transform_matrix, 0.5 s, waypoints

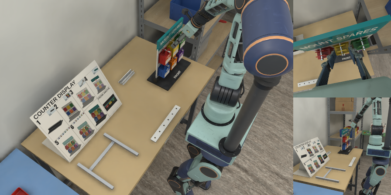R 401 -291 1072, 48 -1 -88, -2 -100 0, 51. Base. Camera -73 748 2018, 34 -52 -79, -84 -55 0
matrix: 0.878 -0.018 0.477 0.401 -0.015 -1.000 -0.011 -0.291 0.478 0.003 -0.879 1.072; gripper: 0.051
base: 0.000 0.000 0.000

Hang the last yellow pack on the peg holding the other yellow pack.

matrix: 0.880 -0.018 0.474 0.370 -0.014 -1.000 -0.013 -0.289 0.474 0.005 -0.880 1.096; gripper: 0.092
